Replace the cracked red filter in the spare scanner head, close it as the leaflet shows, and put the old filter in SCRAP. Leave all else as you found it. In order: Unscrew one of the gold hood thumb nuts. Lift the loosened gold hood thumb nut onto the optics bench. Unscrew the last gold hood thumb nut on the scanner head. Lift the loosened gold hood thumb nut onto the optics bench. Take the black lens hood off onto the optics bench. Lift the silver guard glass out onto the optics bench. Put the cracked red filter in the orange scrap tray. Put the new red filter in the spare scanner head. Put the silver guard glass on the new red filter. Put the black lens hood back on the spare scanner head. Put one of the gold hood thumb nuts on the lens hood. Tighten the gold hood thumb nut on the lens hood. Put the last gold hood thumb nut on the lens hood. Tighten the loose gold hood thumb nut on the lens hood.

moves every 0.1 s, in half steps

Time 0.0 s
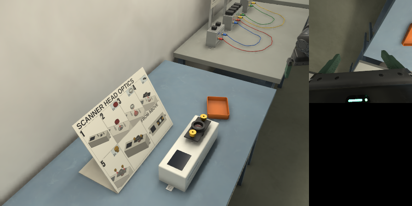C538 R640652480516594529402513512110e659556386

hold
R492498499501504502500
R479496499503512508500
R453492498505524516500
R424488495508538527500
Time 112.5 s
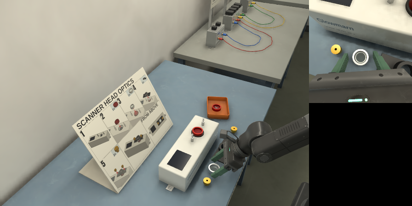C538 R548714418443582510517500599066e632593387

hold
R500500500
R501500502500500500460
R501500502500500500460
R500500500500500500460
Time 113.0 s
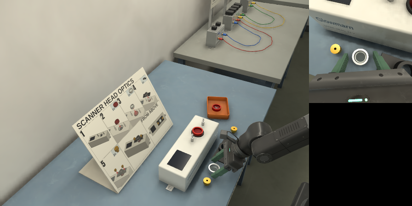C538 R548714418443582510517500599066e632593387

hold
hold
R500498500500500500460
R500498500500500500490
R503498500500500500490
R503500500500500500490
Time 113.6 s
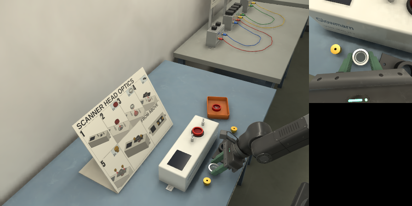C538 R548714418444582510517500599042e632593387

R500500500
hold
hold
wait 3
R501484502
R501464502
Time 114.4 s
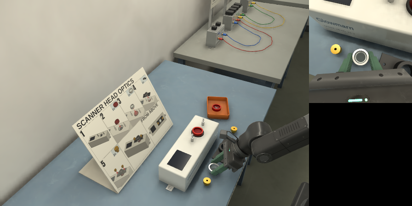C538 R547713418444582510517500599042e633593387

R502438499
R502418499
R501404502
R497400510
R487408530500506500500
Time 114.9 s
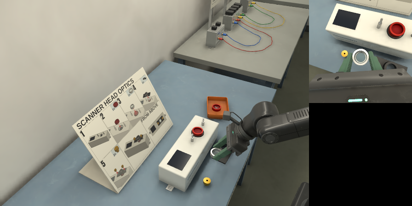C538 R547690419443582510517500599042e652592384

R477424553500512500500
R467454578500516500500
R463480593500520500500
R462494595500522500500
R465500587501520502500
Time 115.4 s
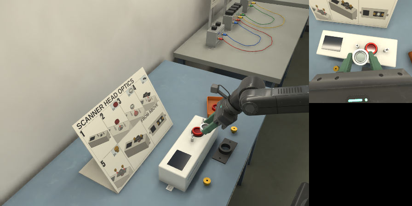C538 R539679440446582518532501595042e643592386

R476518564503514500500
R485532537503508500500
R494534515
R500532503
R502520499
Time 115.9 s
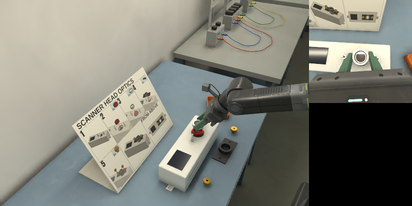C538 R535686449447582522539500592042e633593391

hold
hold
hold
R502506499494500489500
R502510499490500480500
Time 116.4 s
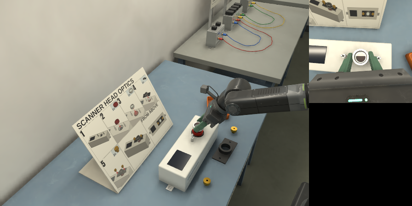C538 R535688449452585520539500592042e631593391

R500510500493500485500
R500508500498500494500
R499506498
R497502500
R500502500503500508500
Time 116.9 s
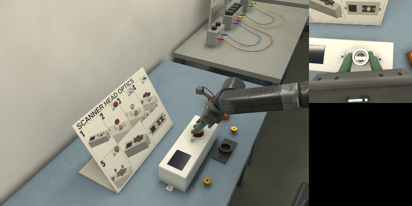C538 R534690449455587519539500592042e627594393

R503502500507500515500
R504500499504500512500
hold
hold
hold
R502502499502500503500
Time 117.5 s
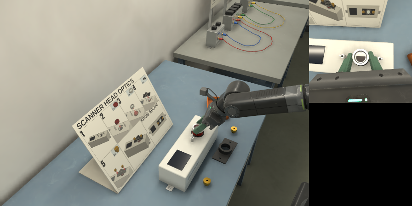C538 R534690449450584521539500592042e629594392

R503504500503500508500
hold
R503500500501500502516
R502500499
hold
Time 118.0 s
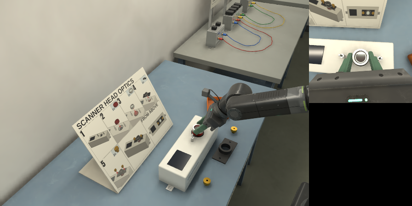C538 R535691449447582522539500592042e630594392

R500500500
hold
hold
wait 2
R502484499
R502466499500500500515
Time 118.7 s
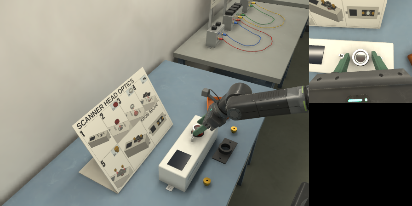C538 R535690449447582522539500592058e631593392

R510446497
R526438495
R557456489500504500500
R585486483500506500500
R597506482500506500500
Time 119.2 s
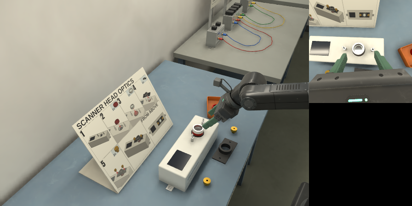C538 R546679447447582523541500591073e646592385

R594520481500506500500
R573548484499506498500
R551574491
R525584496
R507580500
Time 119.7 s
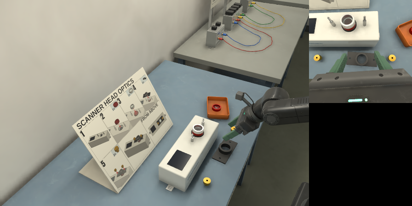C538 R564694444448582525544500590073e653592382

R500562500
R500540500
R502520499
hold
R500500500
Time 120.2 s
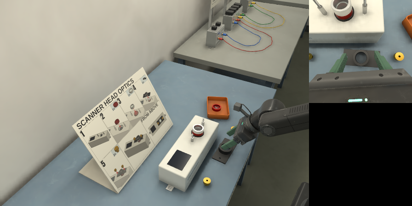C538 R564704444449582525544500590073e645592386

hold
hold
R500512500
R500526500
R500536500
R500540500501500502500
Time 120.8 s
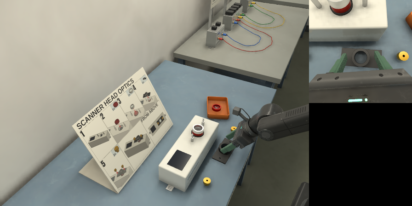C538 R564710444449582525544500590073e640592388

R500532500
R502522499
R502512499
hold
hold
R500498500500500500460
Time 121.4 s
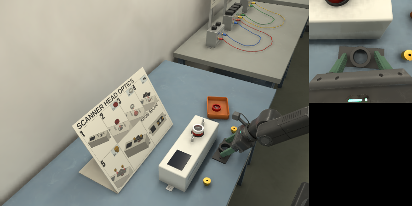C538 R564714444448582525544500590073e635593391

R500500500500500500460
R500500500500500500460
hold
R500498500500500500460
R500498500500500500460
R500500500500500500490
R500500500500500500490
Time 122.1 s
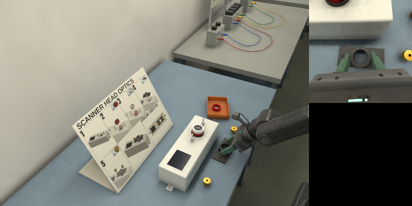C538 R564714444448582525544500590053e635593391

R502498499500500500490
hold
R500500500
hold
hold
hold
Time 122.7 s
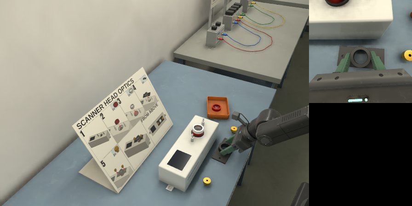C538 R564714444448582525544500590053e635593391

R502484499
R502464499
R500438500
R500418500
R500404500
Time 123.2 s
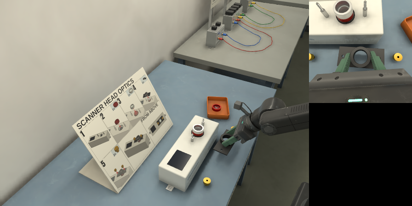C538 R564699444448582525544500590053e647592385

R493400500
R469408506500498500500
R446424511500496500500
R422452517500496500500
R407478520500494500500
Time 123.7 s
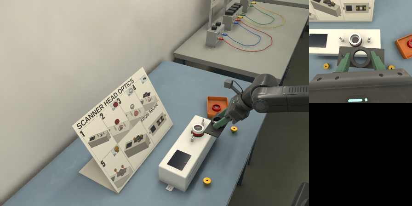C538 R550679446448582524542500591053e651592383

R406494519500494500500
R420502513501494502500
R449510509
R478518504
R494512502
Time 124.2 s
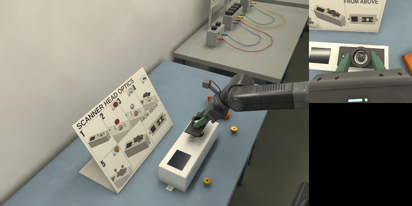C538 R535682449447582522539500592053e635593390

R500504500
hold
hold
hold
R503506500
R503512500
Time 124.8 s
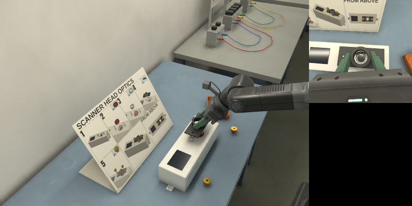C538 R535683449447582522539500592053e634593390

R502514499
R502512499
R502512499
R502512499
hold
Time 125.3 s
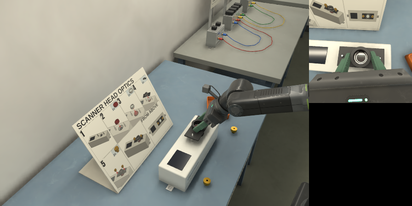C538 R535687449447582522539500592053e633593391

R500502500
hold
hold
R503502500
R501506502
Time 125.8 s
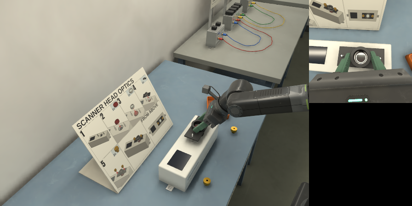C538 R535688449447582522539500592053e632593391

R500506500
R500502500500500500512
hold
hold
R502500499
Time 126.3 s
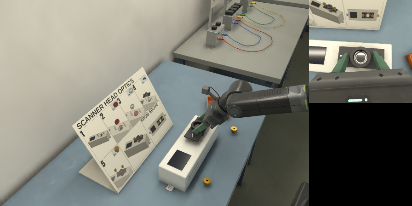C538 R535688449447582522539500592065e631593391

hold
hold
hold
R500482500
R504464502499500498481
R520448507495502494500
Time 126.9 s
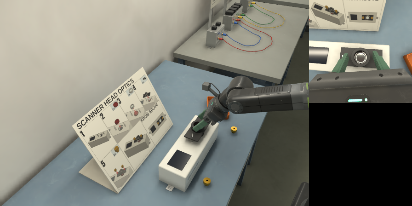C538 R535683450448583522539500592065e633593390

R538442517493504488500
R569462531487506477500
R593492542483508468500
R605504548482510463500
R606506547481510462500
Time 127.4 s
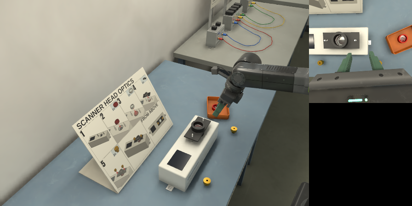C538 R558677460472595512545501589046e638593391

R605512546478510459500
R602524545478510459500
R582552535486508468500
R557578525493506480500
R530592513
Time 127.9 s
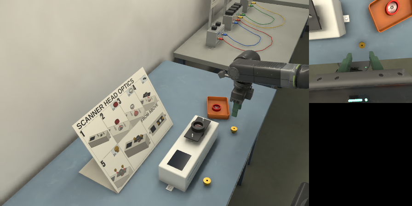C538 R579691469499600500552500585046e630594400

R511592502
R503572498
R502546499500500500500
R502522499
hold
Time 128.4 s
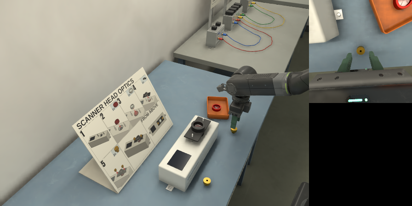C538 R579705469500600500552500585046e625597406

hold
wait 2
R500510500
R500522500
R502530499
R502530499
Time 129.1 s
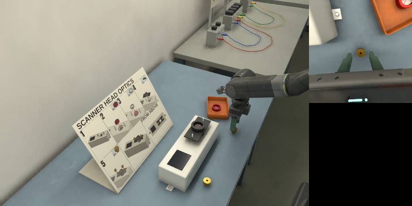C538 R579709470500600500552500585046e623597408

R502524499
R500518500
R502510499
hold
hold
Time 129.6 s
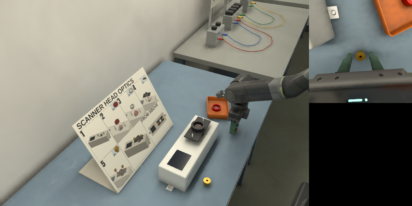C538 R579714470500600500552500585046e621598409

R500500500500500500460
R500500500500500500460
R502498499500500500460
R502498499500500500463
hold
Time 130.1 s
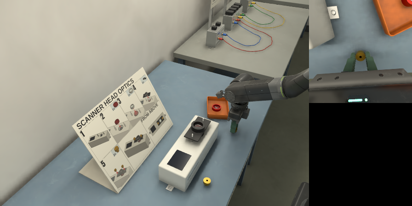C538 R579714470500600500552500585026e621598409

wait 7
R500498497
hold
hold
R502498499
hold
R502496499
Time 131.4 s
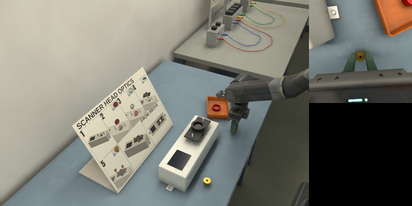C538 R579713470500600500552500585026e621598409

R502484499
R502466499500496500500
R502442499500474500500
R500422500500450500500
R502408499500432500500
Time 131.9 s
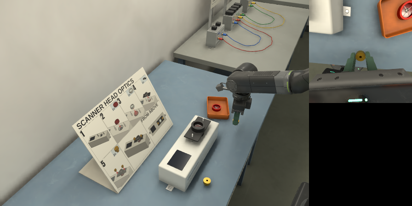C538 R579699470500600500527500596026e626596405

R499402498500420500500
R489406496500412500500
R477416493500406500500
R464442489500402500500
R459468489500402500500
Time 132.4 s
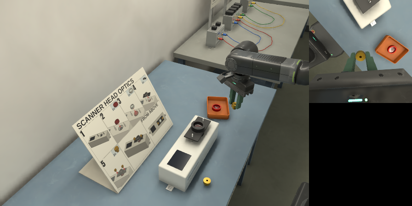C538 R573678468500600500443500582026e630594399

R450486488500400500500
R443494485500400500500
R438498482498400501500
R438498482500400503500
R439498483501400502500
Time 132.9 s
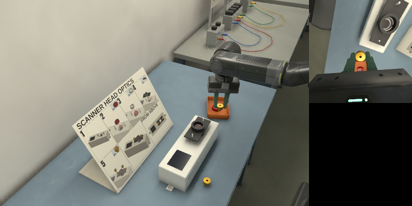C538 R557676464500600500400500500026e623596401

R439498483500402500500
R442500484498408501500
R449502486500416503500
R463504488501436502500
R476510491500458500500
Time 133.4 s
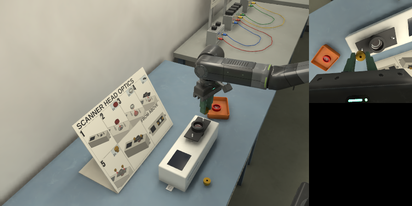C538 R543678460500600500427500431026e614599403

R489518496500480500500
R499524498
R502514499
R502504499
hold
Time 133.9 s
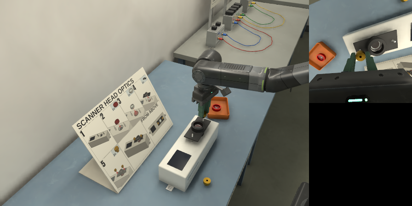C538 R542682460500600500431500428026e612600404

hold
hold
R503504500
R503512500
R503514498
R503514498498508501500
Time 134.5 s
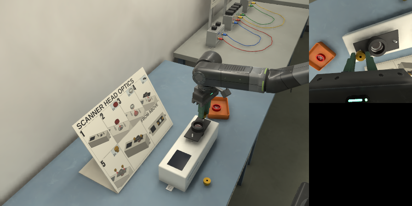C538 R542683460500600501430500428026e612600404

R502516499498548501500
R502514499499592498500
R502508499499612498500
R502498499500614500500
R502498499500614500500
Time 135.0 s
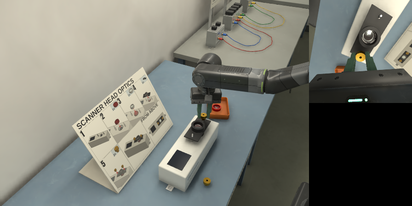C538 R542685460500600500401500511024e611600404

R502498499500616500500
R502498499500616500500
R500498497500616500500
R500498497500614500500
R499498498500614500500
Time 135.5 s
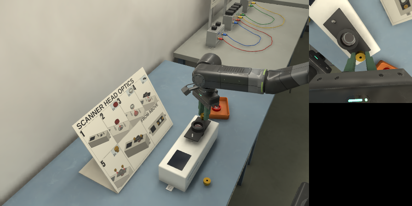C538 R542685460500600500465500594024e611600404

R499498498498616501500
R499498498500616503500
R499498498501614502500
R499498498500614500500
R499498498500614500500
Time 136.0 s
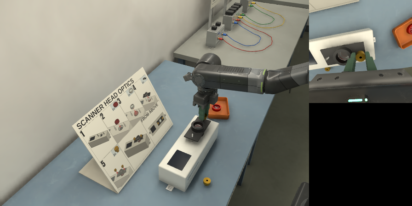C538 R542685460501600500568499573024e611600404

R500498500501616502500
R499498498500616503500
R499498498500614503500
R500498500501614502500
R500498500501616502500
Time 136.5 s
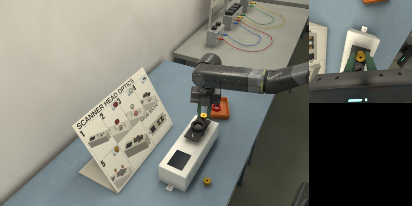C538 R542685460500600500596500472024e611600404

R500498500500616500500
R500498500500614500500
R499498498501614502500
R499498498501616502500
R500498500501616502500
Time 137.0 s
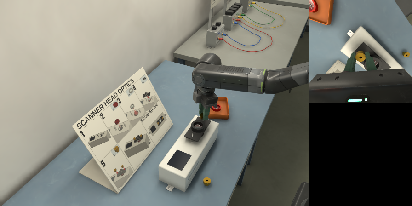C538 R542685460500600500517500402024e611600404

R500498500501606502500
R500498500501566502500
hold
hold
R500498500500500500500
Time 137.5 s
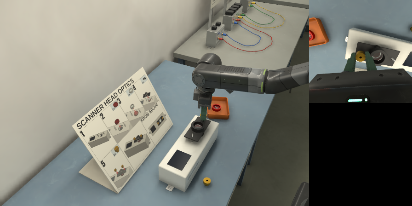C538 R542685460500600500477500403024e611600404

hold
hold
R500500500501498502510
R500500500501498502508
hold
R502498499
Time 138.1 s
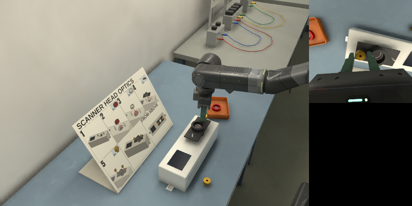C538 R542685460500600500477500403034e611600404

R503498498500492500500
R503498498500450500500
R502496499500406500500
R502496499500388500500
R502498499500386500500
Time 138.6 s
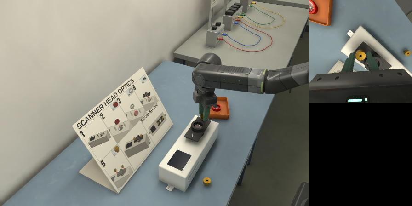C538 R542685460500600500536500407032e611600404

R502500499500386500500
R502498499498386501500
R502498499498384501500
R503498500500384500500
R503498500500386500500
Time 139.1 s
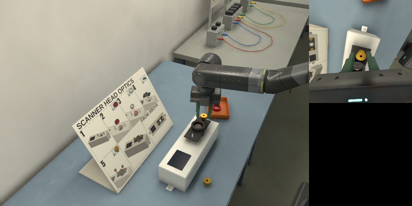C538 R542685460500600500599500490032e611600404

R502498499500386500500
R502500499500384500500
R502500499500384500500
R502498499500386500500
R502498499501386502500
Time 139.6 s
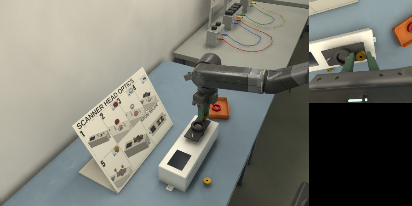C538 R542685460500600500554500584032e611600404

R502498499501384502500
R502498499500384500500
R502498499500386500500
R502500499500386500500
R503498500500384500500
